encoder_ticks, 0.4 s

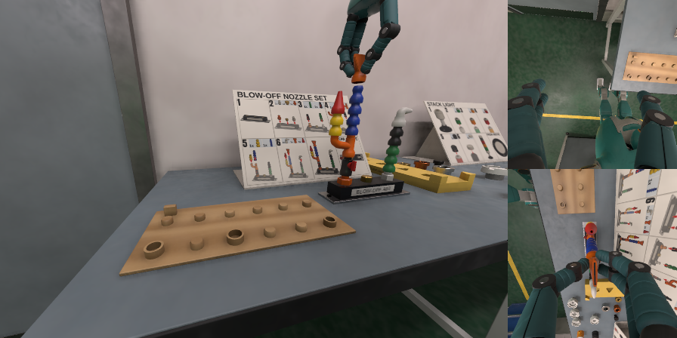R joints 116 85 -61 97 107 -109 44, 483 -321 272, 4 0 -100, 100 -2 4, 7, tips 0 -11 144, 12 13 147, -12 13 147. L joints 142 77 -83 92 -60 109 -40, 464 246 338, 0 0 -100, 0 -100 0, 126, tips 0 75 145, 12 -74 147, -12 -74 147. Torso joints 408. Base. Head -16 15. Camera 189 -25 166, 93 -26 -26, -27 -96 0
3364,3020,1351,3152,3269,806,2545,7,0,-11,144,12,13,147,-12,13,147,3660,2926,1102,3099,1364,3291,1594,126,0,75,145,12,-74,147,-12,-74,147,408,0,0,2048,1870,2218

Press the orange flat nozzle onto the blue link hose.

3350,3025,1350,3159,3267,818,2533,0,0,9,134,12,-8,136,-12,-9,136,3660,2926,1102,3099,1364,3291,1594,126,0,75,145,12,-74,147,-12,-74,147,408,0,0,2048,1870,2218
